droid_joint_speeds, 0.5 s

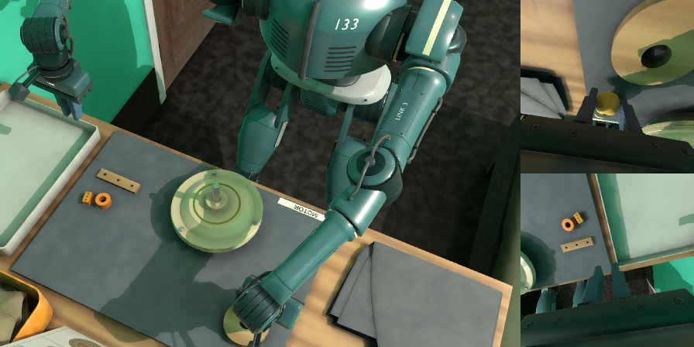R joints 86 78 -75 106 -87 101 -150, 403 -403 184, 0 0 -100, -2 -100 0, 15. L joints 83 1 -110 24 -66 105 -163, 529 130 44, -51 5 -86, -10 -100 0, 32. Torso joints 329. Base. Camera 938 228 1104, -51 -20 -83, -42 91 4

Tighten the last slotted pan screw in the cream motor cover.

[0.01, 0.00, -0.01, 0.00, 0.00, 0.00, 0.00, 0.87, 0.04, 0.18, 0.01, 0.42, -0.05, -0.26, 0.18, 0.73, -0.001, 0.000, 0.000, 0.000]
